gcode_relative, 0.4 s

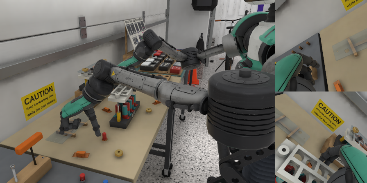R 540 4 982, 0 0 -100, 100 1 0, 63, tips 16 7 125, 24 86 126, 6 85 125, -10 43 56, -22 42 51. L 588 295 942, 0 0 -100, -98 -18 0, 67, tips 15 9 124, 15 -103 124, 7 -43 75, -10 -40 66, -21 -39 60. Base. Camera 278 766 1298, 24 -89 -38, -96 -27 0

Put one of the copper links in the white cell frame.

T1 G91 G1 X-0.2 Y-0.1 Z-7.4 A0.0 B0.0 C0.0 S48.5
T2 G91 G1 X0.0 Y1.0 Z-15.6 A0.0 B0.0 C0.0 S36.1
T2 M100 (thumb) 0.2 -17.3 0.3
T2 M100 (index) 0.1 18.3 0.3
